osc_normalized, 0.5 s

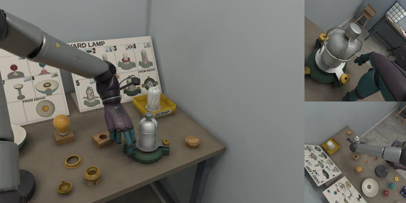R 480 58 60, 0 0 -100, -50 -87 0, 93, tips 15 -7 125, 24 100 125, 7 102 126, -10 40 66, -21 39 59. Camera 6 -278 558, 77 39 -50, 48 -87 6

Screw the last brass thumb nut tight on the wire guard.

[0.065, 0.010, 0.002, 0.004, -0.001, -0.295, -0.52, 0.001, 0.029, -0.004, 0.000, -0.034, -0.002, 0.000, -0.063, -0.006, 0.000, 0.000, 0.000, 0.000, 0.000, 0.000]
